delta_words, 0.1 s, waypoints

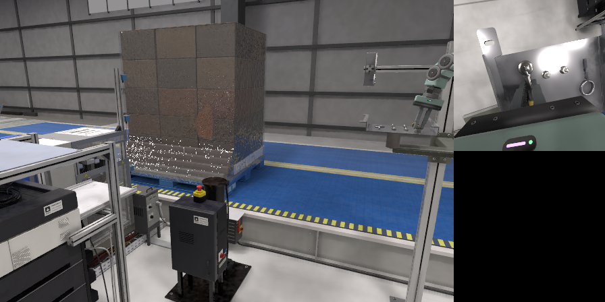R 916 242 1428, -23 97 0, -87 -21 44, 15. Base. Camera 1661, 0 24 97, 100 0 0

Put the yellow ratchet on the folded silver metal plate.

R down 2 open 19 B500500500
